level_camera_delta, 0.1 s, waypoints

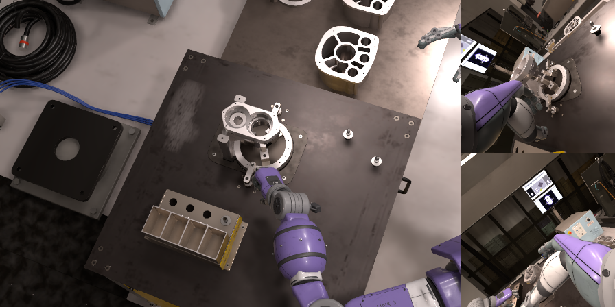R 336 1376 760, -79 27 -55, -59 -7 81, 96, tips 15 -12 123, 21 106 124, 4 106 125, -13 107 122. L -108 1639 536, -39 92 -3, 16 3 -99, 35, tips 15 -22 124, 23 -72 125, 6 -72 125, -10 -40 66. Camera 1774, -11 92 37, 99 12 0

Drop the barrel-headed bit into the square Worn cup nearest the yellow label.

L571498542499519502501t500500500i500500500m500500500r500500500
